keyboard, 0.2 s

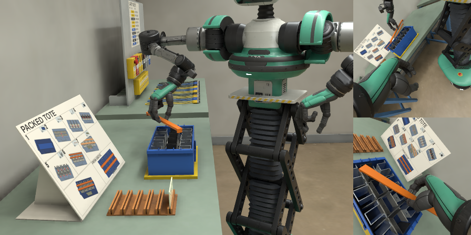R -67 351 1350, -1 100 -3, -91 -2 -41, 15, tips 15 33 124, 24 63 125, 7 63 125, -10 43 56, -22 42 51. L 406 336 1101, -1 100 4, 88 3 -48, 23, tips 15 -28 124, 24 -66 125, 6 -66 125, -10 -40 66, -21 -39 59. Base. Camera 507, -1 25 97, 100 4 0

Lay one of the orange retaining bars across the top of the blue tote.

R> d31 f2 s30 k1 e13 x15
